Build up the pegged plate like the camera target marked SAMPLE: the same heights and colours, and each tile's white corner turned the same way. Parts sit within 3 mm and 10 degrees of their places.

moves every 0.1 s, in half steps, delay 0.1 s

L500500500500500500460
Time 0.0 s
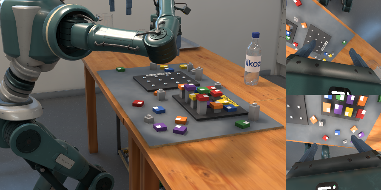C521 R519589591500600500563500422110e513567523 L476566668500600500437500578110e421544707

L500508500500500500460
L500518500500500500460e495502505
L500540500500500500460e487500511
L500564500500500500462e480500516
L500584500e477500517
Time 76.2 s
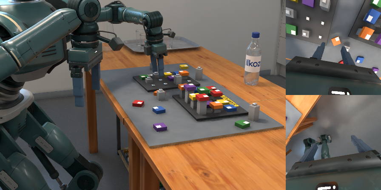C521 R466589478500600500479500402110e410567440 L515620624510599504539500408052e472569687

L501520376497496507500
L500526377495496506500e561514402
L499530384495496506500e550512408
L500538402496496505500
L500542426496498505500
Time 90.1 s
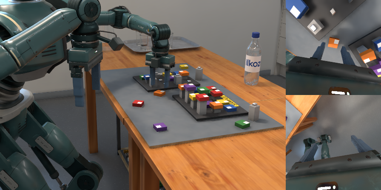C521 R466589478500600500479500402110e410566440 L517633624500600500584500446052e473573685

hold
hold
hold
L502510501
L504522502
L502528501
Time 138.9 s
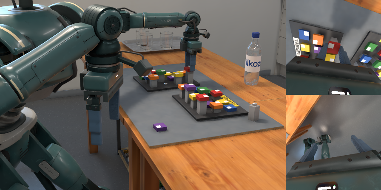C521 R482589430500600500479500402110e425566392 L551625656500600500534500406036e476571647

hold
L500494500
L500480500
L506464487501498498500
L520452465502496495500
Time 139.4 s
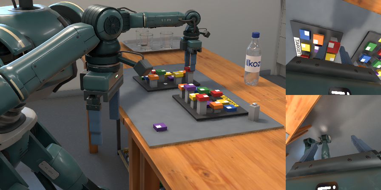C521 R482589430500600500479500402110e425566392 L551623656500600500534500406043e476571647

L536454435503492493500
L549466404505490489500
L558478386505490489500
L559484382505490489500e550494461
L558492384506490487500e553494456
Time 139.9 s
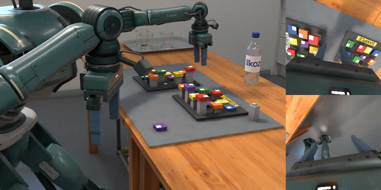C521 R482589430500600500479500402110e425566392 L561613636508600504540500408043e483570642

L558496386506490487500e554500447
L557500383505490489500e554506439
L557502383505490489500
L557506383505490489500
L557508383506490487500
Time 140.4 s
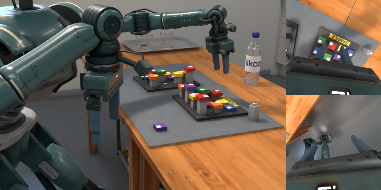C521 R482589430500600500479500402110e425567392 L577612604517598510549500413043e499570626

L556512385508492488500
L558518386508490488500
L554524393508490488500
L546530407508492488500
L535532432506492492500
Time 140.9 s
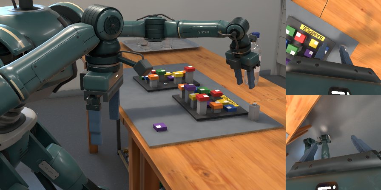C521 R482589430500600500479500402110e425567392 L592616573526595519557500418043e512570597

L519532462502494495500
L509522484502498496500
L503512497
hold
hold
